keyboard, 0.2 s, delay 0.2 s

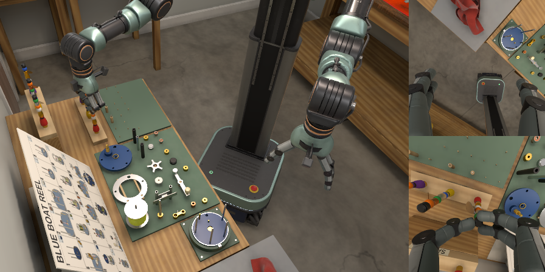R -311 874 870, 0 100 0, 75 0 -66, 2, tips 0 -11 130, 12 8 131, -12 8 131. L 277 695 518, 0 100 0, -92 0 39, 126, tips 0 75 145, 12 -74 147, -12 -74 147. Base. Camera 1007, 6 75 66, 100 -7 0

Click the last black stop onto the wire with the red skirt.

R> z14 thumb 0 -5 0 index 0 6 0 middle 0 5 0
